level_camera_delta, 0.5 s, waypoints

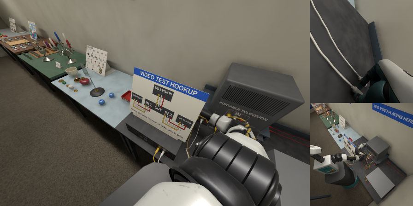R 281 648 621, 32 93 17, -35 -6 94, 2, tips 14 33 124, 16 55 126, 7 45 64, -10 42 57, -22 42 52. Base. Head -38 45. Camera 669, 1 73 69, 100 -1 0

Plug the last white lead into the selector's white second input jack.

R500496501500498500498t502507498i501493498m500500501r500500502l501499501 B500500501
